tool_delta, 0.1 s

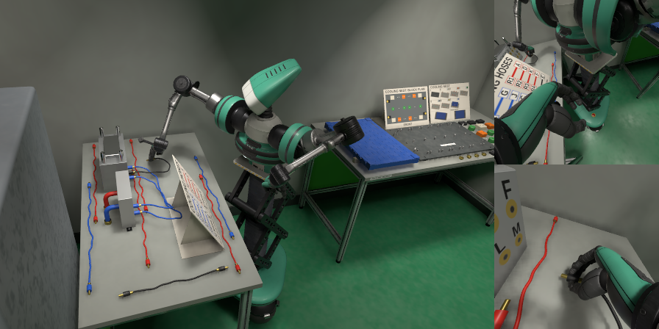R -462 1202 1778, -32 95 5, -8 -8 99, 12, tips 15 32 124, 24 57 125, 7 60 125, -10 43 56, -22 42 51. L 212 951 1207, 38 92 13, 50 -9 -86, 29, tips 15 -25 124, 24 -69 125, 7 -68 125, -10 -40 66, -21 -39 60. Base. Camera 2093, 4 56 83, 100 -8 0

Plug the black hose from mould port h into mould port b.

R495498516500500500488t502518494i497491497m499491496r500500500l500500500 L500500500500500500501t500500500i500500500m500499500r500500500l500499499 B500500500
